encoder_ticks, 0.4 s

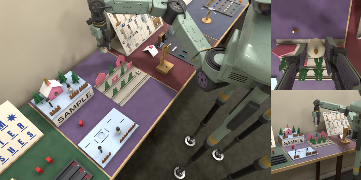R joints 44 106 -81 83 -75 101 54, 783 -2 167, 0 0 -100, -21 -98 0, 31. Torso joints 613. Base. Camera 305 590 827, 25 -52 -82, -90 -44 0
2547,3259,1127,2996,1197,3192,2663,31,613,0,0,2048

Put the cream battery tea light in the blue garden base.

2492,3279,1137,3102,1238,3171,2828,0,613,0,0,2048
